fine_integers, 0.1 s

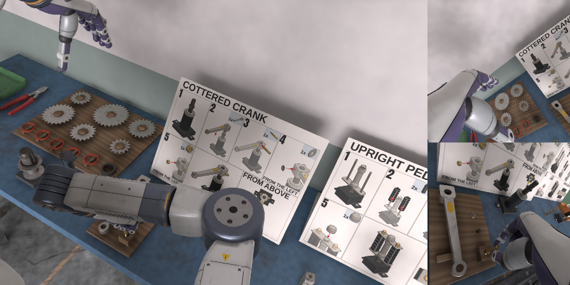R 412 128 76, 0 0 -100, 77 -64 0, 0, tips 15 38 124, 16 57 125, 7 44 64, -10 41 57, -22 41 52. L 524 284 417, 0 0 -100, -100 0 0, 96, tips 15 12 123, 21 -106 124, 4 -106 125, -13 -107 122, -28 -104 102. Base. Camera 109 -196 775, 66 28 -70, 48 -87 10
41162,12770,7611,-28404,-13402,-5,0,1518,3751,12396,1595,5690,12511,661,4403,6421,-974,4095,5725,-2159,4080,5205,52384,28386,41675,22216,-22196,-6,9600,1506,1198,12309,2111,-10566,12424,400,-10620,12530,-1255,-10691,12154,-2814,-10436,10222,0,0,0

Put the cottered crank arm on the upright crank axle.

41184,12569,9611,-28413,-13401,5,31,1611,4757,12069,1711,4708,12168,657,4397,6269,-957,4131,5614,-2134,4117,5100,52365,28381,41684,22217,-22198,-4,9600,1503,1198,12309,2111,-10566,12424,400,-10620,12530,-1256,-10691,12154,-2816,-10436,10223,0,5,-2
